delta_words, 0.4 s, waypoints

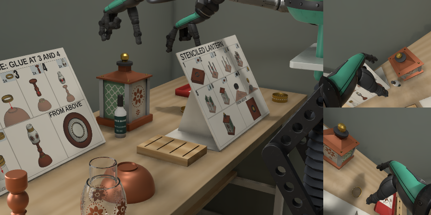R 83 307 1638, 0 100 0, -89 0 46, 96, tips 15 -11 123, 24 103 125, 7 104 125, -10 40 66, -21 40 59. L -110 230 1394, -1 100 0, 86 1 -52, 96, tips 15 11 123, 24 -104 125, 6 -104 125, -10 -40 66, -21 -39 59. Camera 525, 1 30 95, 100 -2 0

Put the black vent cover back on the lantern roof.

R down 1t500500501i500501500m500500500r500501499l500500499 L left 5 up 6 near 59 tipaway 0t500499500i500500500m500501500r500500499l500500500
